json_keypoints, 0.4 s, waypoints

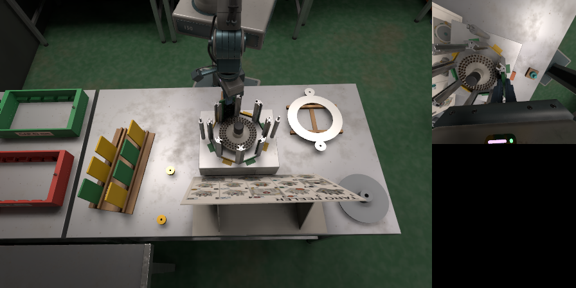R 459 172 181, 0 1 -100, -76 -65 -1, 5. Base. Camera 917 293 848, -40 -15 -90, -30 95 -3
{"arm": {"points": [458.6, 170.9, 301.5, 468.2, 179.7, 181.6, 449.3, 163.7, 181.4]}, "base": [0.0, 0.0, 0.000]}

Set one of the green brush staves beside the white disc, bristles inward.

{"arm": {"points": [459.0, 169.3, 294.2, 474.5, 183.2, 174.3, 444.1, 157.5, 174.1]}, "base": [-0.1, 0.0, 0.000]}
